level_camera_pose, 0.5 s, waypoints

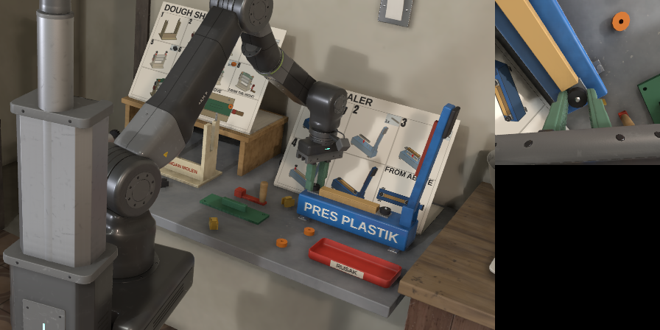R 246 784 1689, -1 100 0, -84 0 -54, 25. Base. Camera 866, 4 40 91, 100 -10 0
R561696672499600500416500446025 B500500500

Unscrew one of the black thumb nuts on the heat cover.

R561696672500600500498500400040
